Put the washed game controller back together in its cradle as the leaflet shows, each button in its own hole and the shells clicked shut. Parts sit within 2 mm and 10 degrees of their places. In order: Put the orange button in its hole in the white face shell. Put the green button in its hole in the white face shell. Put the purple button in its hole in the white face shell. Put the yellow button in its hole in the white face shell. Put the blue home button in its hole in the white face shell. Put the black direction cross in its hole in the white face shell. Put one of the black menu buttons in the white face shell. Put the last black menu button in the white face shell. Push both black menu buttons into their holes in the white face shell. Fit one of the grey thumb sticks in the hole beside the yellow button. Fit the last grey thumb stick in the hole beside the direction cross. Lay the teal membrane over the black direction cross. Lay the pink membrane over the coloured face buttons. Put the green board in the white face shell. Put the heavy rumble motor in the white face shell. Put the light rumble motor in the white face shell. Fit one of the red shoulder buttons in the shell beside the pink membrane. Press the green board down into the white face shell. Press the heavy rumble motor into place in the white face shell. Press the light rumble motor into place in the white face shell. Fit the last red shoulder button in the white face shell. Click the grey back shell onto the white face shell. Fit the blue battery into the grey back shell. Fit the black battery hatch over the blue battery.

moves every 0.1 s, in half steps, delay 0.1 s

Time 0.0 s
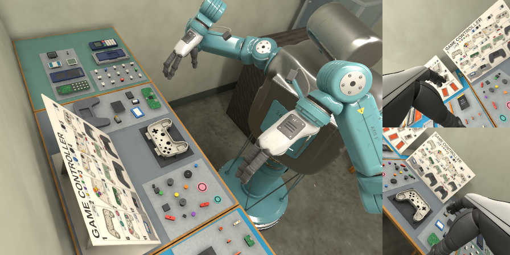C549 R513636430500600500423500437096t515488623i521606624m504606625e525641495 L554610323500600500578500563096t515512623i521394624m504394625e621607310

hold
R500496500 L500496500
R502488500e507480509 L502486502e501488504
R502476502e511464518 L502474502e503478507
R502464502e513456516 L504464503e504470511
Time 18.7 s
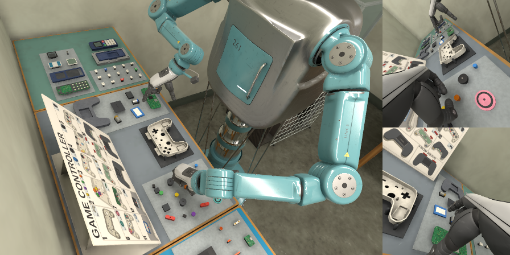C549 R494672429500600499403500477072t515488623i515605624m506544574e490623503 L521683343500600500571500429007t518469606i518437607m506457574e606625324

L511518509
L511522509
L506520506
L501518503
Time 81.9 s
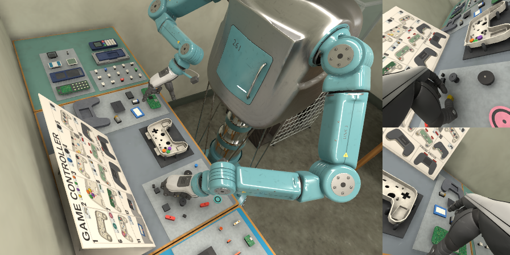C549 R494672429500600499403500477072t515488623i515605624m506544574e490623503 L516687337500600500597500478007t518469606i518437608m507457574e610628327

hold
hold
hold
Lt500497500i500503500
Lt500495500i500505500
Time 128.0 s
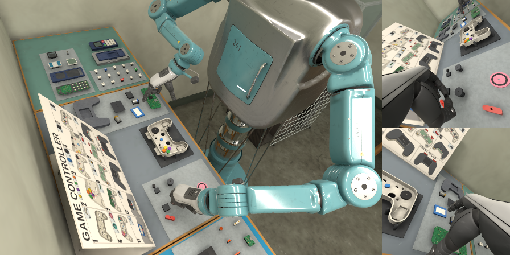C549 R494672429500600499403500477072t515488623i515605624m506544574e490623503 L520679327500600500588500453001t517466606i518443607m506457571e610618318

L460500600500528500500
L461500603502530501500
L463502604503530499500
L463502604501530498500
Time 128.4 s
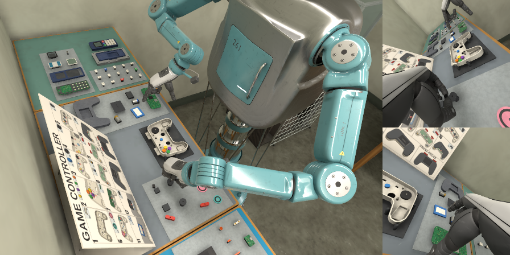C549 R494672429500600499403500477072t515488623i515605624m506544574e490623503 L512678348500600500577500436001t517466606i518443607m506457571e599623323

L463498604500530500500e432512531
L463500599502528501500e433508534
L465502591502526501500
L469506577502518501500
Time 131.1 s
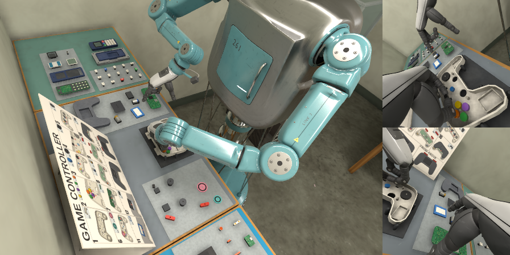C549 R494672429500600499403500477072t515488623i515605624m506544574e490623503 L499684384502600501554500416001t517466606i518443608m506457571e575629338

Li500499500
Lt500502500i500498500
Lt500503500i500497500
Lt500503500
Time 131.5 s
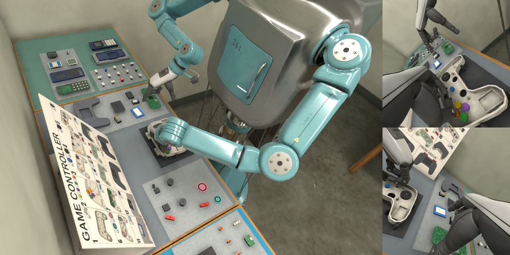C549 R494672429500600499403500477072t515488623i515605624m506544574e490623503 L499684384502600501554500416003t517467606i518442608m506457571e575629338

Lt500501500i499497500m500500502
hold
Lm500500502
Li500499500m500500502
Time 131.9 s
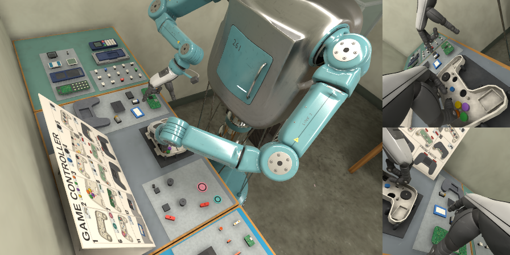C549 R494672429500600499403500477072t515488623i515605624m506544574e490623503 L499684384502600501554500416007t517469606i518438608m506457572e575629338

L500494493500498500500
L500482484500494500500
L500480469500478500500
L501486456500454500500
L501492449500436500500
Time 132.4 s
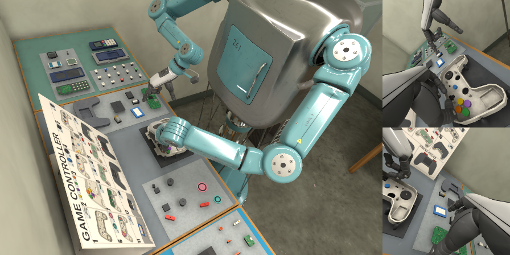C549 R494672429500600499403500477072t515488623i515605624m506544574e490623503 L498681380502600501560500420007t517469606i518437608m506457574e577628336

L502496447497430501500
L501498449497430501500
L501500449499430502500
L501500449500430500500
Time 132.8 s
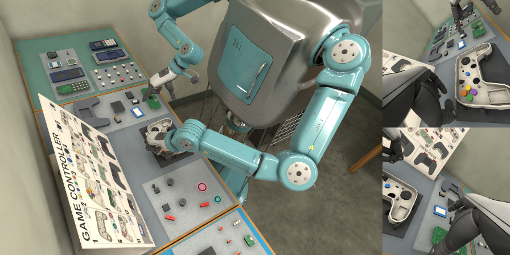C549 R494672429500600499403500477072t515488623i515605624m506544574e490623503 L499680369501600501591499459007t517469606i518437608m506457574e587631334

L502500450498430499500
L502500450497430501500
L501504449497430501500
L501504449498430499500
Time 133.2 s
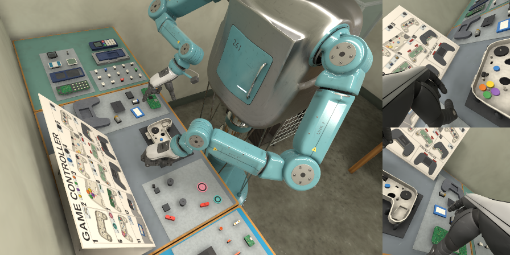C549 R494672429500600499403500477072t515488623i515605624m506544574e490623503 L499680358500600501599499510007t517469606i518437608m506457574e593636338

L502506450498430499500
L501510452497438501500
L500516453498450499500
L499518467500468500500
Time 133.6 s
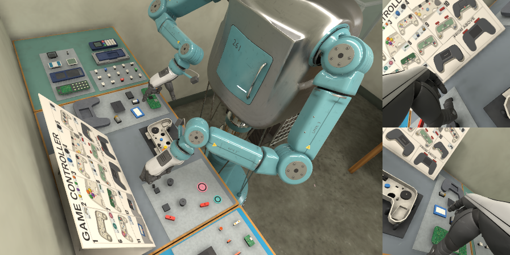C549 R494672429500600499403500477072t515488623i515605624m506544574e490623503 L499681346500600500582500557007t517469606i518437608m506457574e591640345

L499518486500486500500
L499514497
L499506502
hold
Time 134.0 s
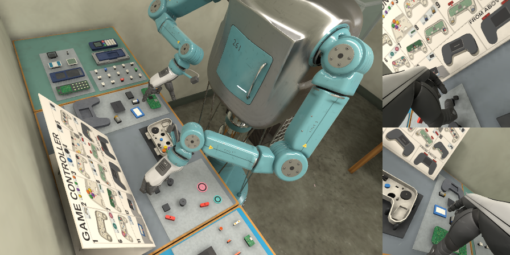C549 R494672429500600499403500477072t515488623i515605624m506544574e490623503 L499684342500600500573500568007t517469606i518437608m506457574e590641348

L500502500
hold
hold
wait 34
L496510507
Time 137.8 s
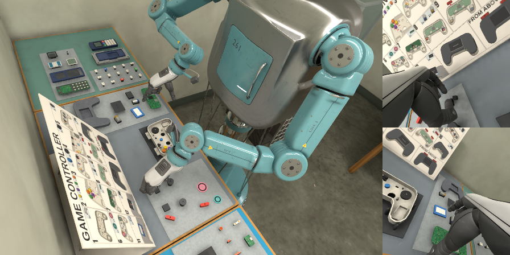C549 R494672429500600499403500477072t515488623i515605624m506544574e490623503 L499685342500600500573500568007t517469606i518437608m506457574e590641348

L491522511
L492524509
L497518505
L499512502
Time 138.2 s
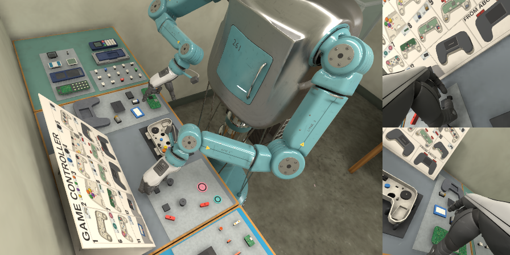C549 R494672429500600499403500477072t515488623i515605624m506544574e490623503 L498688344500600500573500568007t517469606i518437608m506457574e589642350

L500508500
L500504500
hold
hold
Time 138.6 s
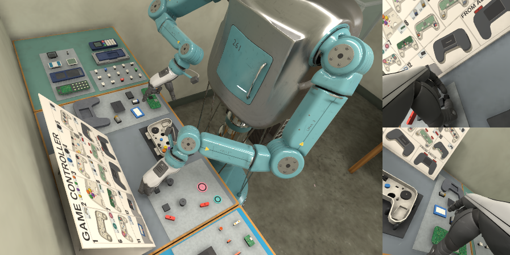C549 R494672429500600499403500477072t515488623i515605624m506544574e490623503 L498690344500600500573500568007t517469606i518437608m506457574e589642350

hold
Lt500495500i500505500
hold
Li500505500
Li500505500
Lt500499500i501505500
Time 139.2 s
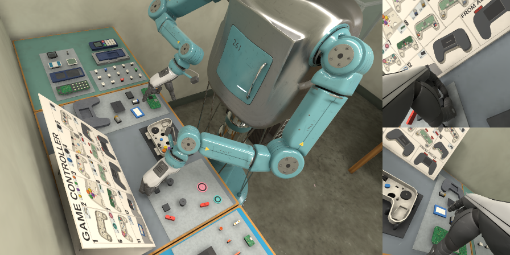C549 R494672429500600499403500477072t515488623i515605624m506544574e490623503 L498690344500600500573500568001t517465606i518441608m506457574e589642350

Lt500502500i500501500
Li500500499m500500499
Lt500501499m500500498
Lt500498499i500502499
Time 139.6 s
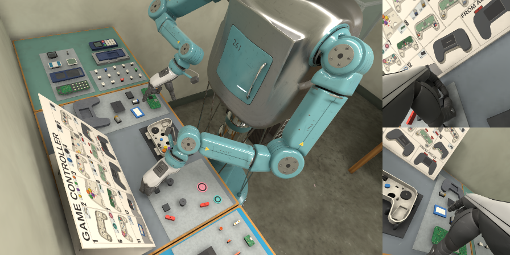C549 R494672429500600499403500477072t515488623i515605624m506544574e490623503 L498690344500600500573500568001t517466606i519444608m506457574e589642350

Lm500500498
L500496500
L500490500
L500480500m500500499
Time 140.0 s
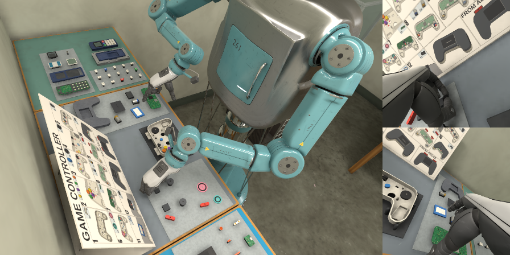C549 R494672429500600499403500477072t515488623i515605624m506544574e490623503 L498690344500600500573500568000t517465606i519445608m506457571e589642350

L500470500
L501470498e497494486
L501476498i500502500
L500486500
